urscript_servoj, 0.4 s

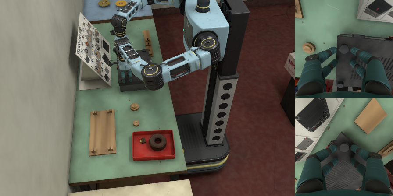R joints 74 49 -82 105 78 -88 -164, 463 -191 918, 0 0 -100, -77 -63 0, 31, tips 19 -24 131, 19 24 131, -19 23 131, -19 -23 131. L joints 79 21 -89 93 80 -87 166, 455 30 919, 0 0 -100, 8 -100 0, 31, tips 18 23 131, 19 -24 131, -19 -23 131, -19 23 131. Torso joints 720. Base. Camera 428 1248 2030, -5 -68 -73, -99 11 -4
servoj([1.2881, 0.8534, -1.4380, 1.8283, 1.3692, -1.5388, -2.8632]) # right
rq_move(183) # right
set_thumb([0.019, -0.024, 0.131]) # right
set_index([0.019, 0.024, 0.131]) # right
set_middle([-0.019, 0.023, 0.131]) # right
set_ring([-0.019, -0.023, 0.131]) # right
servoj([1.3853, 0.3717, -1.5570, 1.6192, 1.3970, -1.5270, 2.8983]) # left
rq_move(184) # left
set_thumb([0.018, 0.023, 0.131]) # left
set_index([0.019, -0.024, 0.131]) # left
set_middle([-0.019, -0.023, 0.131]) # left
set_ring([-0.019, 0.023, 0.131]) # left
set_torso([0.720])
set_base([0.000, 0.000, 0.0000])

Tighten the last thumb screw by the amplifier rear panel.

servoj([1.2857, 0.8544, -1.4359, 1.8287, 1.3700, -1.5395, -2.8387]) # right
rq_move(213) # right
set_thumb([0.019, -0.016, 0.131]) # right
set_index([0.019, 0.016, 0.131]) # right
set_middle([-0.019, 0.016, 0.131]) # right
set_ring([-0.019, -0.017, 0.131]) # right
servoj([1.3844, 0.3732, -1.5594, 1.6239, 1.3896, -1.5208, 2.8838]) # left
rq_move(213) # left
set_thumb([0.018, 0.016, 0.131]) # left
set_index([0.019, -0.016, 0.131]) # left
set_middle([-0.019, -0.016, 0.131]) # left
set_ring([-0.019, 0.016, 0.131]) # left
set_base([0.000, 0.000, 0.0001])
